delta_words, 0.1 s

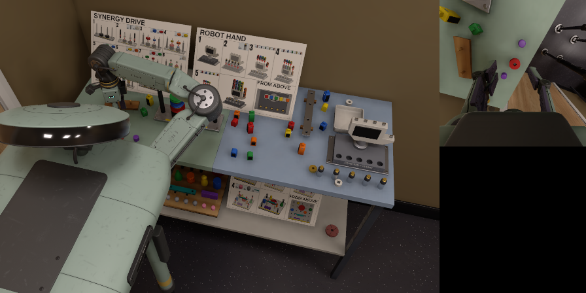R -365 1046 970, 1 100 0, 15 0 -99, 61. Base. Camera 1175, 0 79 61, 100 0 0

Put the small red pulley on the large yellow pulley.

R left 20 down 30 near 10 cw 2 B500500500
